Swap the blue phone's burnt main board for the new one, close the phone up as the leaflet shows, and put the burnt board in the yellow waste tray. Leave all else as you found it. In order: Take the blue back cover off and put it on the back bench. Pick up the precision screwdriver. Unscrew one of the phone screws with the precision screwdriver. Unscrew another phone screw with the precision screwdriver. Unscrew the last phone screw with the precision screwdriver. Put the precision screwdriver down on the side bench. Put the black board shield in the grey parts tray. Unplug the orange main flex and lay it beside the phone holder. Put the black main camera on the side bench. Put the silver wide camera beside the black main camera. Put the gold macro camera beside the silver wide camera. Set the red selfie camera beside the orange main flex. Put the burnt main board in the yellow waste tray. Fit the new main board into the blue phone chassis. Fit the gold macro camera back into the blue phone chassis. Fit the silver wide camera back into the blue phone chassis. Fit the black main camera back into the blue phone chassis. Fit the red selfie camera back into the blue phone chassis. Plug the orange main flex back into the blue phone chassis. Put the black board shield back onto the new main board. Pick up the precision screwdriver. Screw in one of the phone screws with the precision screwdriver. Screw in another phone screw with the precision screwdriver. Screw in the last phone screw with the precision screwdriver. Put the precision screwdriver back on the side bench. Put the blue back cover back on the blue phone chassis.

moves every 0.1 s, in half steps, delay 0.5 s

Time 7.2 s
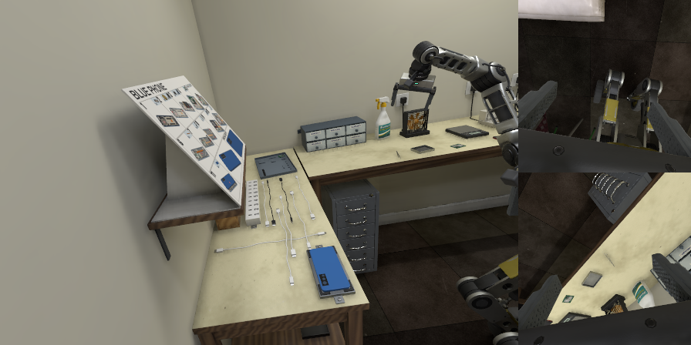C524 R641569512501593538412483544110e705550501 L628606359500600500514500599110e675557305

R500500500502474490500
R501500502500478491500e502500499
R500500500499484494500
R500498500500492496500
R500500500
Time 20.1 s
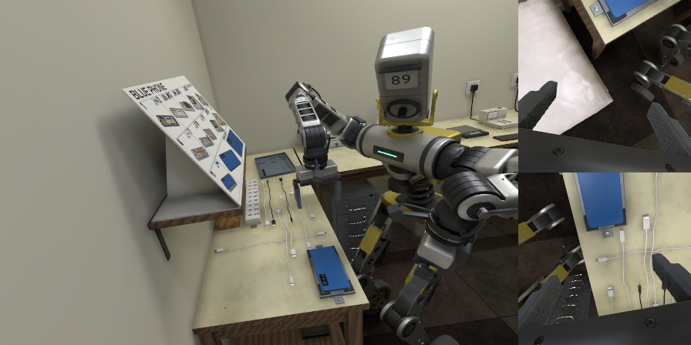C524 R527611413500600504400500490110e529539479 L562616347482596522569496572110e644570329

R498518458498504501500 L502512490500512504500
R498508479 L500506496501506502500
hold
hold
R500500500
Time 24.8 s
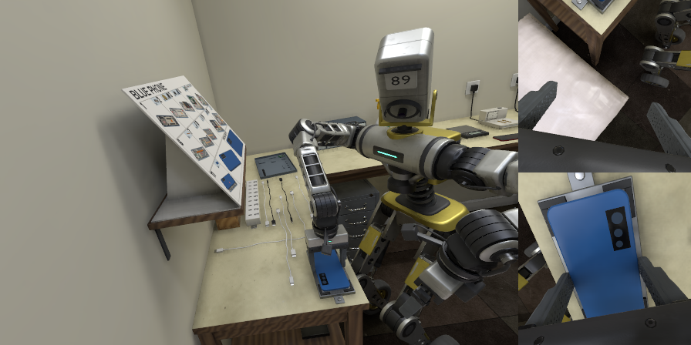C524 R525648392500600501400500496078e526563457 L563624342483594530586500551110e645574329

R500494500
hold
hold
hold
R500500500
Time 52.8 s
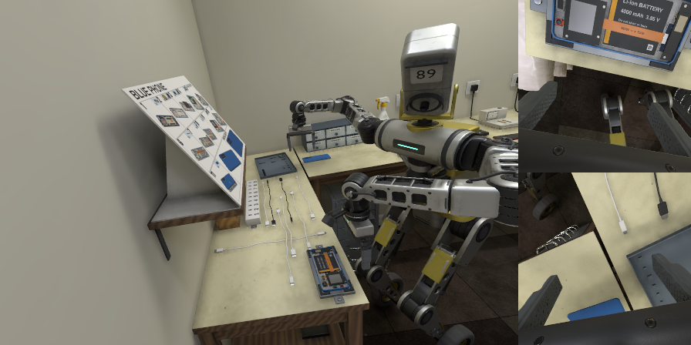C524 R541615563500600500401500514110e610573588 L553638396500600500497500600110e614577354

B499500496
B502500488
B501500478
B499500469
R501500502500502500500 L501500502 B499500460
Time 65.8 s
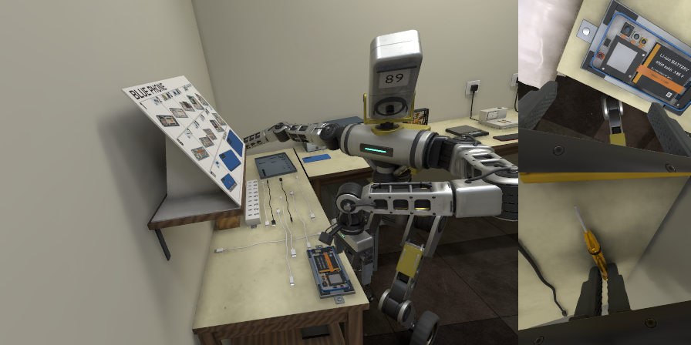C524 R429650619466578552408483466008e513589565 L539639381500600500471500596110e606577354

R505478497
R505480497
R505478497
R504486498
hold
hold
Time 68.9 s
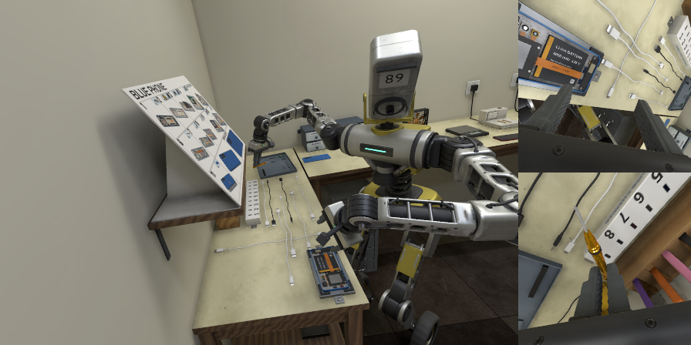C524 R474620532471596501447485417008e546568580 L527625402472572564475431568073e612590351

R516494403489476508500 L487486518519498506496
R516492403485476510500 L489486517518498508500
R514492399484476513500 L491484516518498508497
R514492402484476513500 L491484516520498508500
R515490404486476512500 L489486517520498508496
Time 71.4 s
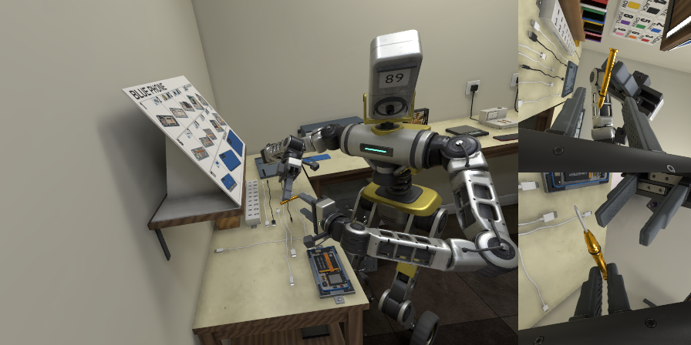C524 R502607426473557422532429437008e493605531 L514607421454500589500400500045e609620360

L496502514500500500493
L489502526501498497481
L487500532
L487498532500498500500
L490498528
L492500520
L495500512
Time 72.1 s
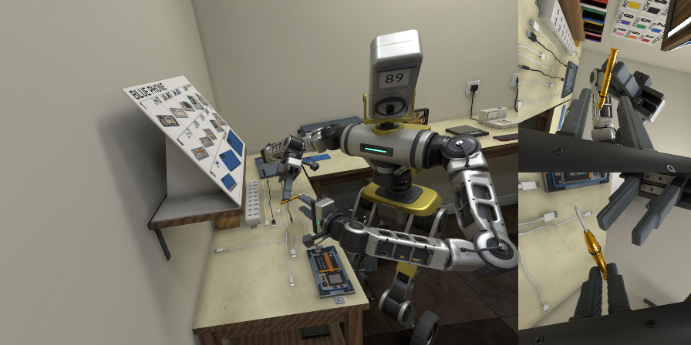C524 R502607426473557422532429437008e493605531 L512607424454500589499400499021e608620361

L497500504500500500503
L498500501
L500502500500500500495
hold
L500500500
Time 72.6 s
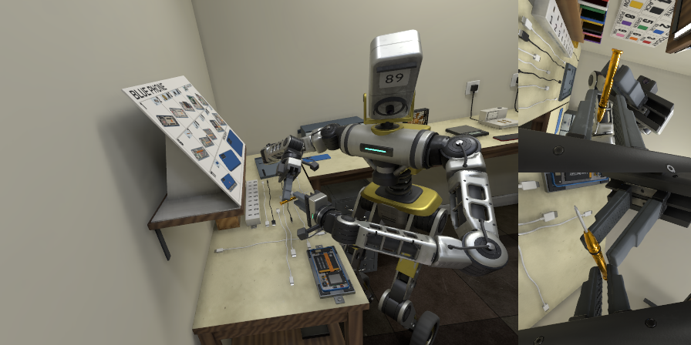C524 R502607426473557422532429437008e493605531 L510607431453500588499400499021e604621363

hold
hold
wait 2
L498500501500500500493
L497500499
L497500499500500500496
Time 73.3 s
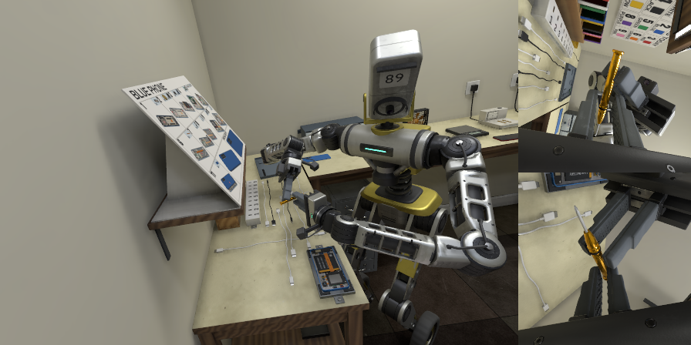C524 R502607426473557422532429437008e493605531 L510607431453500588499400499019e604621363

hold
L500500500500500500497
hold
L500500500500500500497
L500500500500500500497
L500500500500500500497
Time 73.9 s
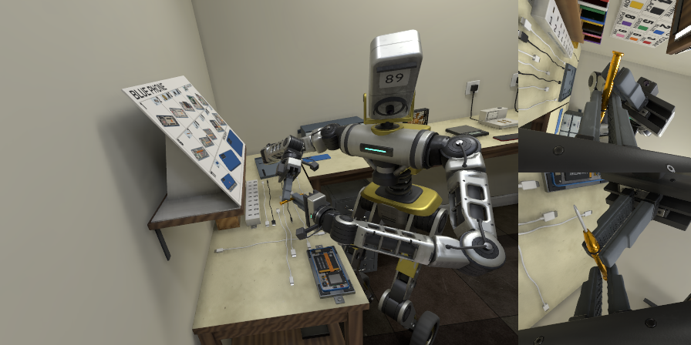C524 R502607426473557422532429437008e493605531 L509607431453500588499400499010e603621363

hold
hold
R500500500500500500508
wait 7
R501496506
R505492513 L498500501
R507488517 L498502501
R508486519500500500504 L500504500498500501500
R507486517 L502504499496498509500
R507488512 L500502500492498518500
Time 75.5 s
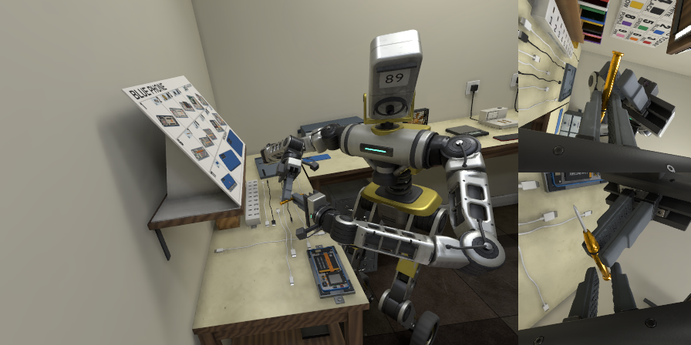C524 R502606427473557422532429437016e493604531 L509607431453500588499400499010e603621363

R509492509508496498500 L500504500486500525500
R509496504517494498500 L500504500483500532500
R513496500521492498500 L500504500484500534500e500508504
R518498500523492497500 L501502502484500534500
R519498501525492496500 L500502500483500532500
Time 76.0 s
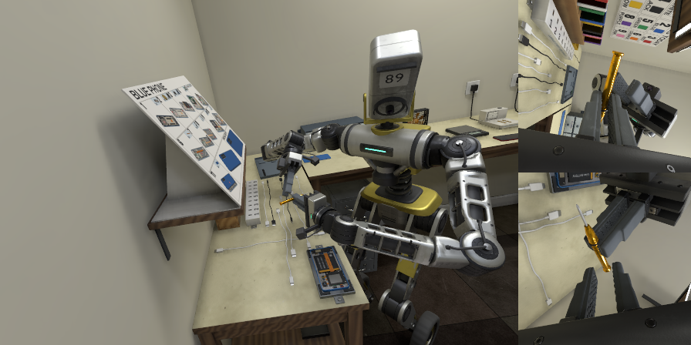C524 R504603431473557422532429437020e494602535 L509608431452500588506400503010e604622364

R521498500525492496500 L501502502483500532500
R522498499523492497500 L500504500484498534500
R525496500523492497500 L503504501484498534500
R523498501525492496500 L501502502483500532500
R522498499525492496504 L500504500483500532500
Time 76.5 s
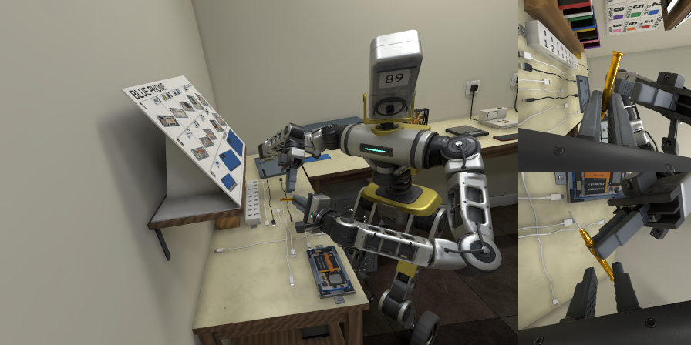C524 R508602432480572434535442426020e490598525 L509609431453499588536409519010e604625365

R521498500525492496500e496462463 L500504500484500534500
R521498500523492497500e498454474 L503504501484500534500e503508505
R515500503523492497500e501458477 L504502503483500532500
R511502503525492496500e502460478 L503504501483500532500
R508500502524492494500e504458482 L503504501483498532500
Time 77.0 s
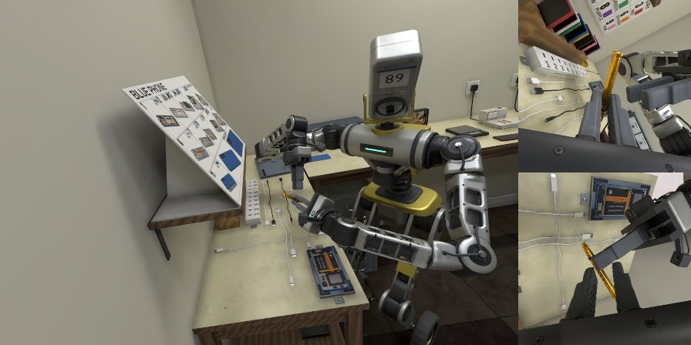C524 R515601432488587453540461417024e488592511 L509610431452499588565432534010e604629368

R506502503522494495503e506462481 L503504501483498532500
R503508505524496494500e506468481 L501504502484500534500
R500512504524498494497e507470483 L501504502486500533500
R500514504522498495500e507472483 L503504501486500530500
R500514504520498496500e507474483 L503502501486500528500
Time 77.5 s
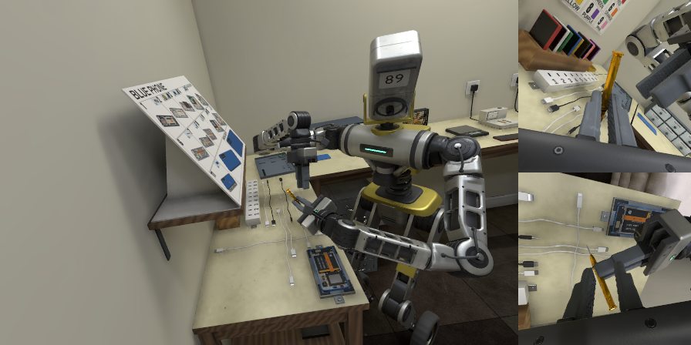C524 R518601433494596472545478414024e488579505 L510611431452499588580458543010e605632370

R499514503517498498500e507480487 L503502501489500522500
R499510503512500498500 L500502500492500515500
R499504503506500499500
hold
R500500500
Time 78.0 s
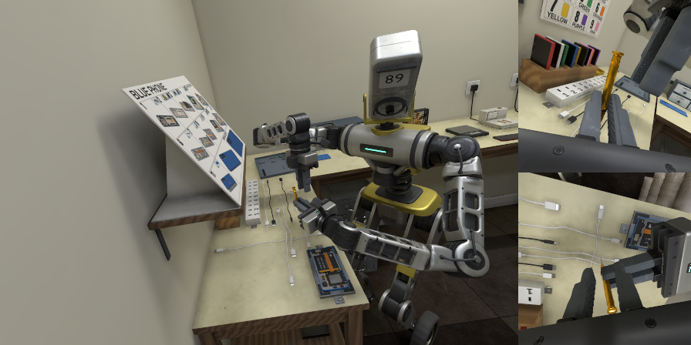C524 R518604434499600494547495412024e490571500 L511612432453497588588491547010e605635373

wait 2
L500500500498500501500
hold
R497502499500500500503e499492503
R489504497502500499500
R480506492502500499494e503494501
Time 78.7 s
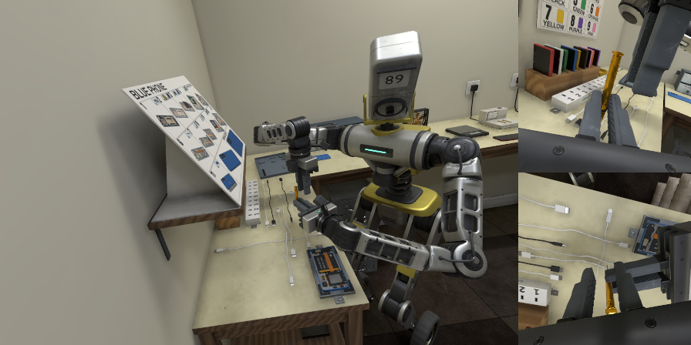C524 R518606434500600499547500412024e491570498 L511612432453497588588499547010e605636373

R476510488503500501500 L500502500
R477508487503500501500e503492496
R481508490
R486506494
R491506496
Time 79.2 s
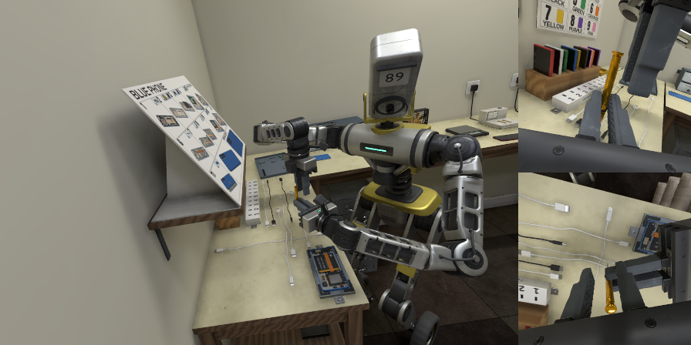C524 R516607434500600500547500412021e491569499 L511612432453498588588499547010e605636373

R496504497500500500503
hold
R500500500500500500495
hold
hold
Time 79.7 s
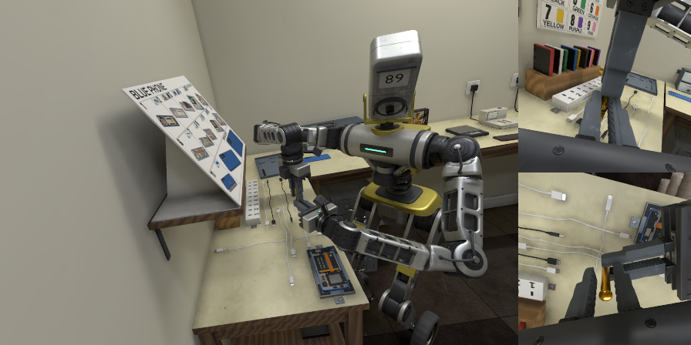C524 R511609431500600502547502412021e491569498 L511612432453498588588499547010e605636373

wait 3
R500500500500500500481
R502500499
hold
L500500500500500500497
hold
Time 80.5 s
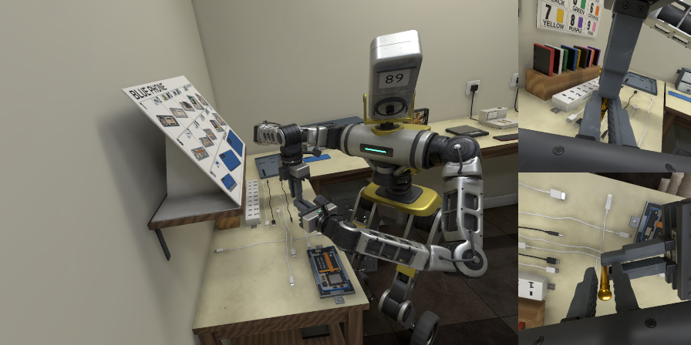C524 R511609431500600502547502412019e491569498 L511612432453498588588499547010e605636373

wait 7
L500500500500498500521
hold
hold
hold
hold
hold
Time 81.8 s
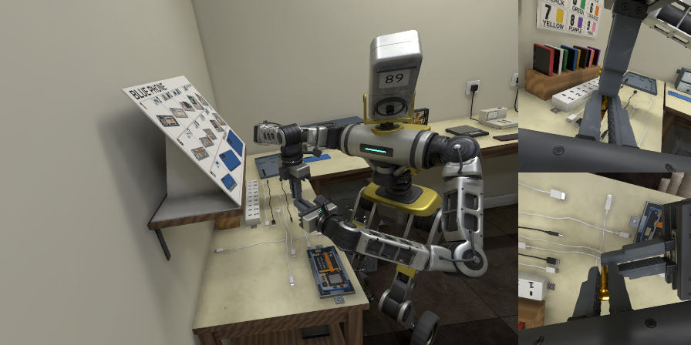C524 R511609431500600502547502412010e491569498 L511612432453498588588500547010e605636373

R500498500 L503500494500500500503
L508500485500500500509
R500498500 L510500476
R500498500 L514502472500502500507
L517502468
R501498497500502500500 L517502468499500498506
R502500492500506500500 L518504466495496496500
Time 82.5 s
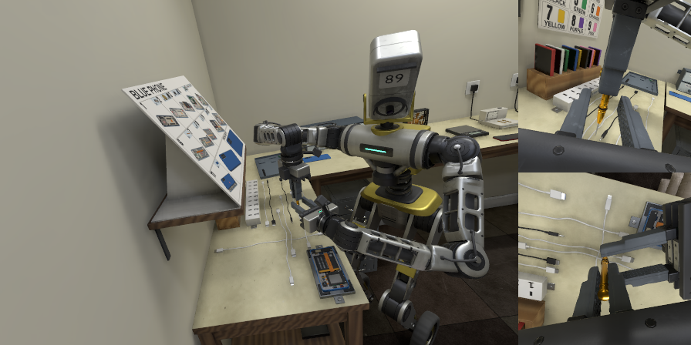C524 R511609431500600502547502412010e491569498 L512612430452498588588500548040e606636373

R507504483498512501500 L521504464492494493506
R513508468498514501500 L522506461488490490500
R517512455500514500500 L523510458484486486506
R523514440500516500500 L526512455483484484500e549462460
R526514434497516499500 L529514453481484485506
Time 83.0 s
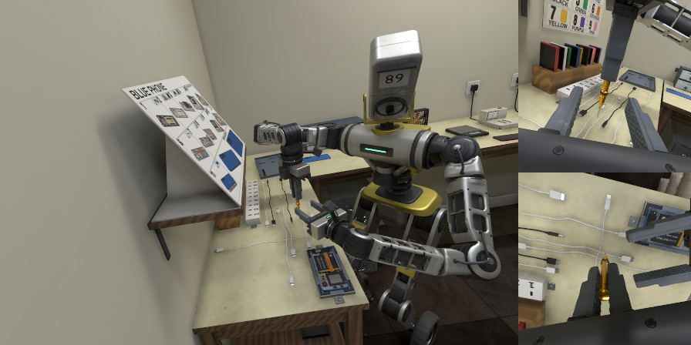C524 R512608430500600502546502411010e491569497 L516613421451500587587499549053e612635370

R530518432497514499500 L534514453480486484500
R528520433498514501500 L536514453480486484507
R525520437498516501500 L535516454481484485500
R524518442498514501500 L533516455481484485506
R520518448498512501500e528500455 L533516455481486485500
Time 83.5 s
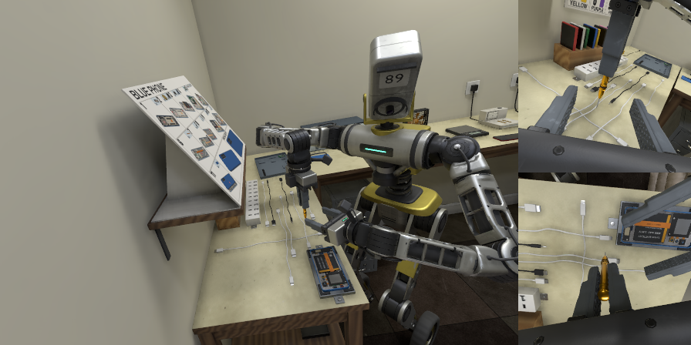C524 R517611417500600501532501405010e495569484 L524616409442519579580497560071e624627360

R520520453499512498500 L535516454483486484506
R523522454499512498500 L533518455482484483500
R524524456498510501500 L530522459480486484506
R521526462498510501500 L529524462482486483500
R517526468500512500500 L528526463485486481507e525470496
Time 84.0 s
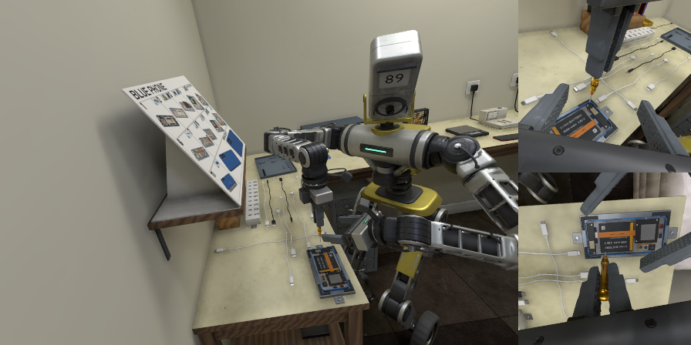C524 R524617400500600501519501402010e503570468 L533620397436542564570497572084e638617355

R513524477500512500500 L525532466485486481500
R509522486498508501500 L525538466485486481505
R503520494500504500500 L525542471487486480500
R501516497500502500500 L521538475488488482500
R502512499 L517532482490490485500
